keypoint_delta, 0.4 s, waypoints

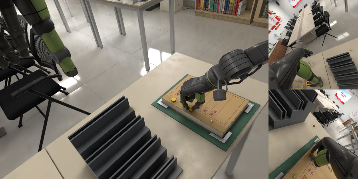R 121 515 445, 0 100 1, -89 0 46, 0, tips 13 38 122, 17 59 125, 7 44 73, -10 40 64, -21 40 58. L -151 117 218, 0 100 0, 84 0 -54, 96, tips 15 12 123, 21 -106 124, 4 -106 125, -13 -107 122, -28 -104 102. Camera 567, -11 66 74, 99 16 0

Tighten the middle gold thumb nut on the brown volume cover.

R499500501509499495492500504t503490503i498503500m500500501r500500501l500499501 L500500500500500501500500501
